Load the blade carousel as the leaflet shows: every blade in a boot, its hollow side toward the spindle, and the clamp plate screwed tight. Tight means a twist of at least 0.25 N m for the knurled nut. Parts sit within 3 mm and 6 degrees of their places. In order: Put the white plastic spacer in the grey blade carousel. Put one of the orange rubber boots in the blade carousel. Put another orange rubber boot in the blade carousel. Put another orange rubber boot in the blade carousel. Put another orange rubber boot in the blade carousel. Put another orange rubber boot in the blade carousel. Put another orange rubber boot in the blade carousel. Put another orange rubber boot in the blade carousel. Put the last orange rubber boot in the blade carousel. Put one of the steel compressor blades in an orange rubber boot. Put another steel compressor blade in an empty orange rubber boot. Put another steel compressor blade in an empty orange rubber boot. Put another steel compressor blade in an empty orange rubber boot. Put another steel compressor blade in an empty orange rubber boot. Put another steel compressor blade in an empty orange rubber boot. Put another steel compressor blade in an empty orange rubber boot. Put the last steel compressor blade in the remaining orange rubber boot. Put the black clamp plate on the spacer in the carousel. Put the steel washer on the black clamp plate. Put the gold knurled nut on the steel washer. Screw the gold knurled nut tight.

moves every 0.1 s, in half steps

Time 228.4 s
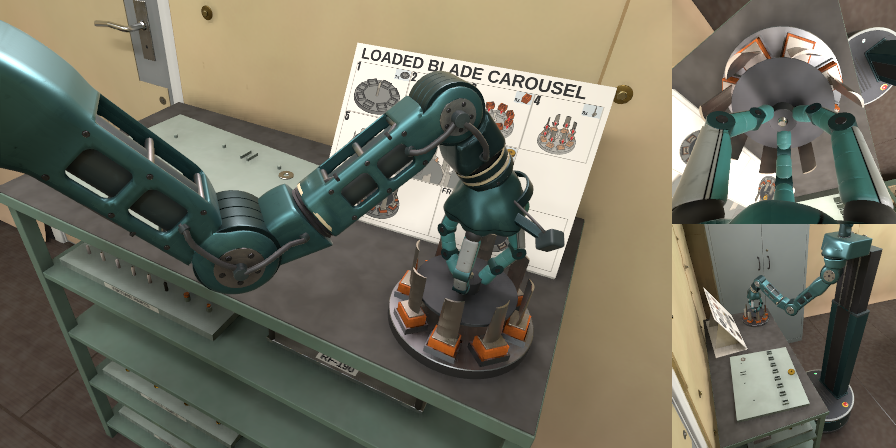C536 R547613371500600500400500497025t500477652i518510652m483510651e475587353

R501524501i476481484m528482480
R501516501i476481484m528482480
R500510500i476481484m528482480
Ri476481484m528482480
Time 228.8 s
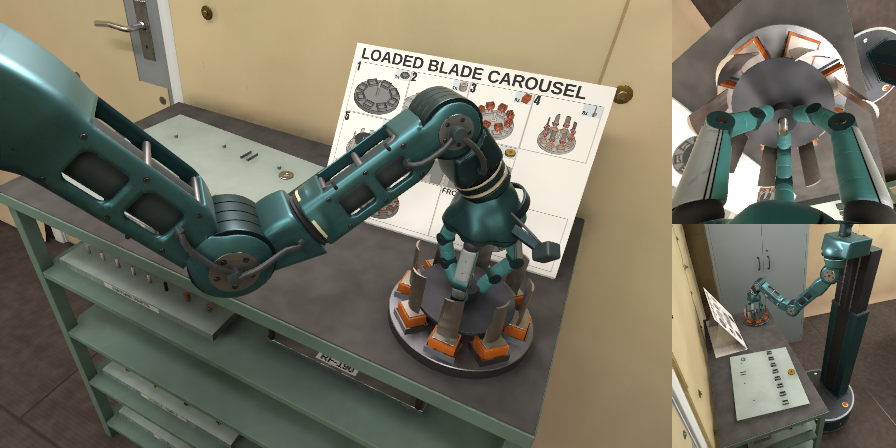C536 R547616371500600500400500497025t500478652i518510652m483510651e474588353

Ri476481484m528482480
Ri476481484m528482480
Ri476481484m528482480
Rt500523489i479484487m525485484
Rt500510496i491493496m511493495
Rt500499500i500500501m500500501
Rt500499500i501500500m499500500
R500498500t500499499i501501499m499501499
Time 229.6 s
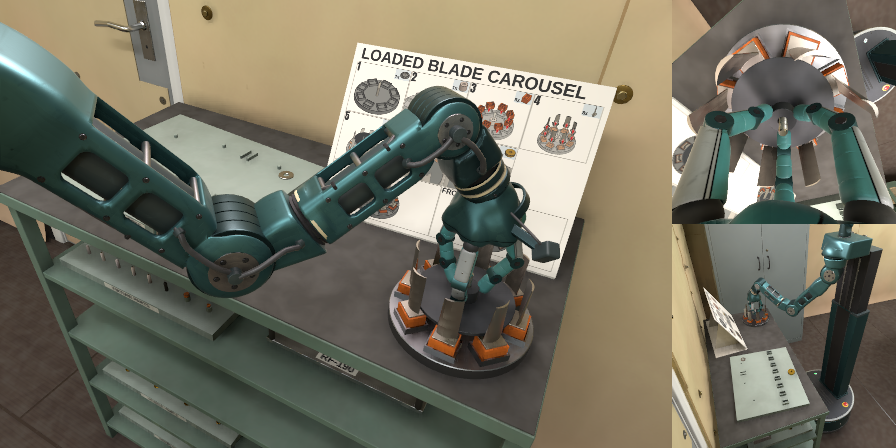C536 R547616371500600500400500497029t500475652i519511653m481511653e473588353

R500496500t500499499i502501499m499501499
R500494500t500496499i504502499m496502499
R499482501t500493500i508505500m492504500
R497468503t500494501i506504501
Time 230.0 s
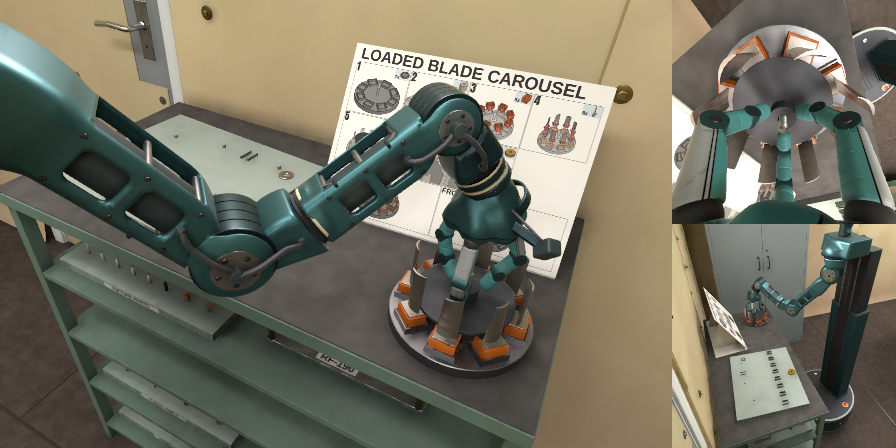C536 R547614371500600500400500497037t500471652i523513652m478513651e474588353

R497452503t500498501m495503501
R499442501
R500444500
R500452500
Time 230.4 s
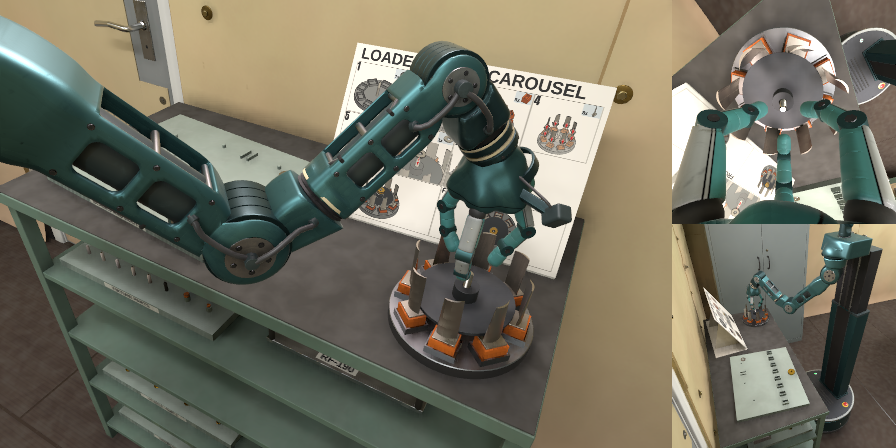C536 R547603371500600500400500497046t500469652i527515653m473516652e478584355

R500470500
R500488500t500499500
hold
R500500500
hold
Rt500495502i505503502m496502502
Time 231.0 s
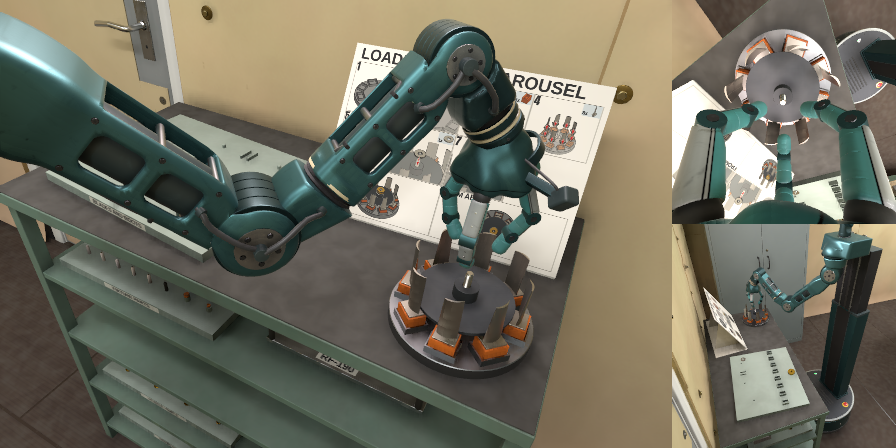C536 R547599371500600500400500497046t500468652i527515653m473516652e480582355

Rt500481504i518511504m482510504
Rt500463504i534519503m468519503
Rt500456499i540523498m463521499
Rt500466496i531518496m469518496
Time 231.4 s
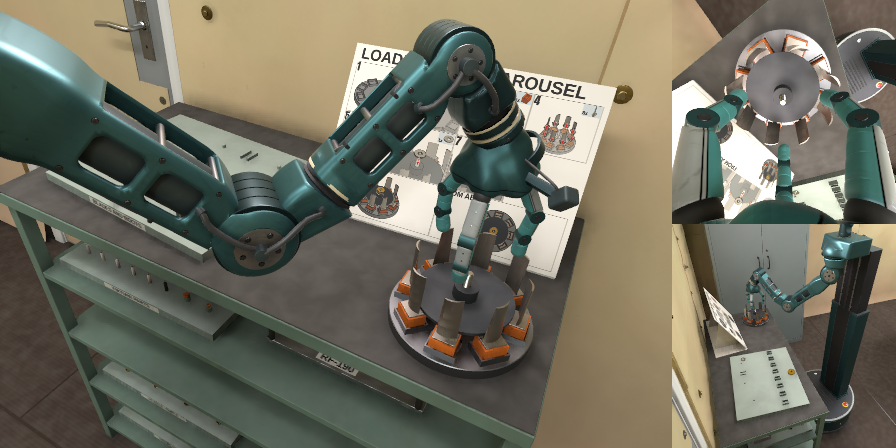C536 R547599371500600500400500497112t500435657i556532657m445532657e480582355

Rt500481496
Rt500492498
Rt500497499i502501499
hold
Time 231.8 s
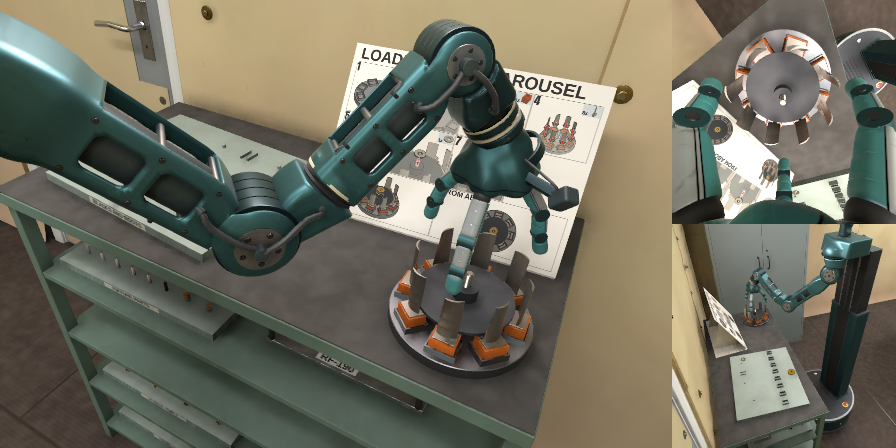C536 R547599371500600500400500497148t500415653i573542653m427542653e480582355

Rt500503500i499499500m501499500
R485500511t500512500i494496500m506497500
R469502526501502499500t500512500i490494500m510494500
R450506544500504497500t500510499i491495499m510494499
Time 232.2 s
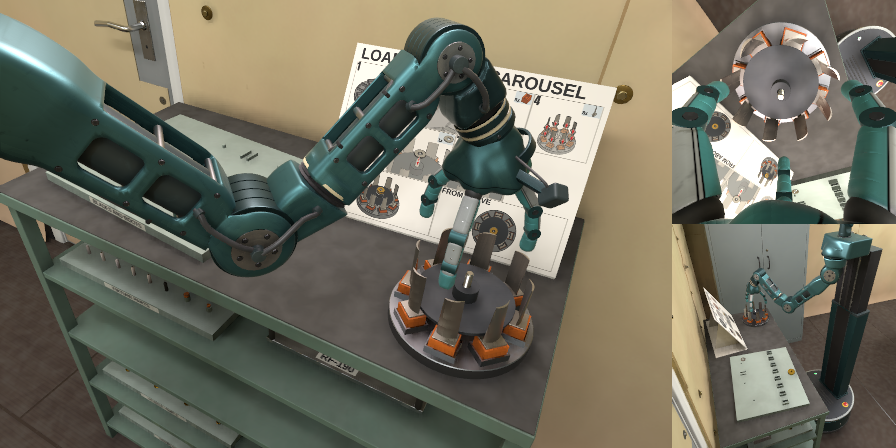C536 R544599374500600500400500498136t500425653i567539653m433539653e478584356

R434510557500504497500t500506499i492495499m509495499
R423514568501504499500t500505500i491495500m510495500
R416518577501506499500t500505500i490494500m511494500
R409520582501508499500t500506500i490494500m511494500
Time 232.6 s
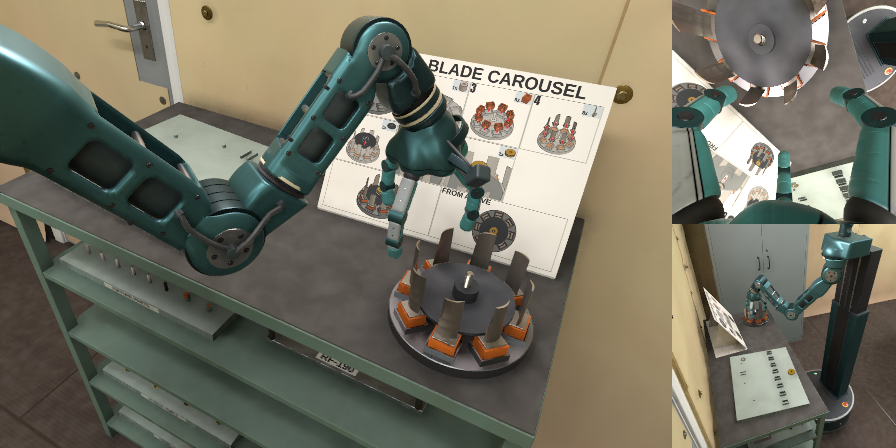C536 R528602388503600501400503502114t500432653i556532653m445532652e467590363

R405520587501508499500t500507500i490494500m510494500
R404520591501510499500t500508500i490494500m511494500
R402522592501512499500t500508500i490494500m511494500
R408524592501512499500t500508500i490494498m510494496
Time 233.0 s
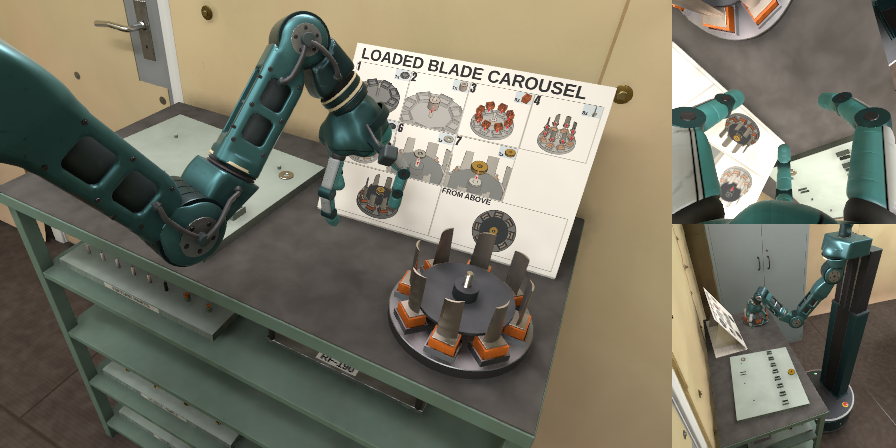C536 R507606407505600502401505509089t500442652i544526653m457525652e453593371

R414524592501514499500t500508500i490494493m510494491
R418524593503516500500t500509500i490494489m511494486
R419526594501518501500t500510499i489494486m510494488
R428528594501520501500t500512493i490494490m509495492
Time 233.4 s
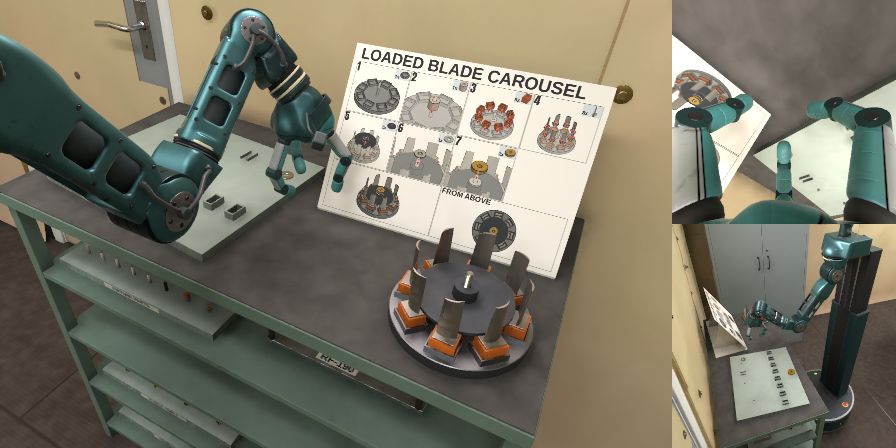C536 R489612427506600502402506521061t500452652i531518642m471517640e444592380

R438528592501522501500t500512489i495497494m503498497
R450530587501526501500t500512486i497498498m502499499
R460530582502528504500t500512490i497498500m502499500
R478524574502530507500t500508496i498499499m502499499
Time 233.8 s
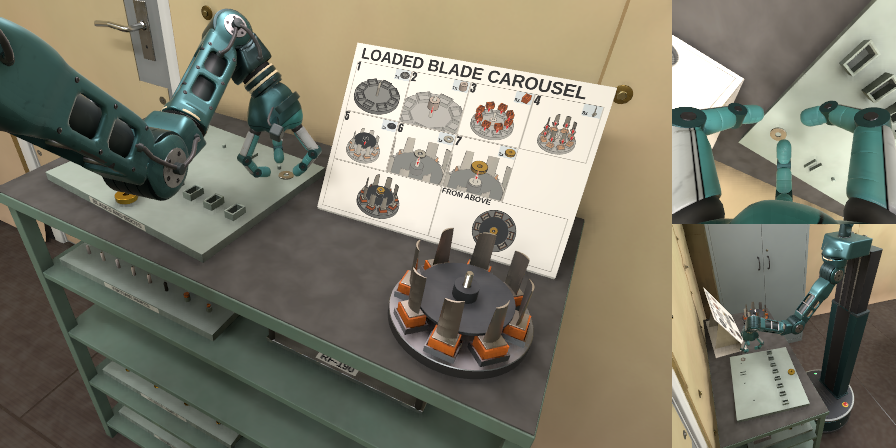C536 R477618446506600501408505539043t500468638i525514637m475514637e440584393

R495520563502534507500t500502503i492495496m508495496
R512514550500534506500t500495502i499500500m501500500
R522512538499528507500t500499498
R518506522500518506500t500504496i502501502m498501502
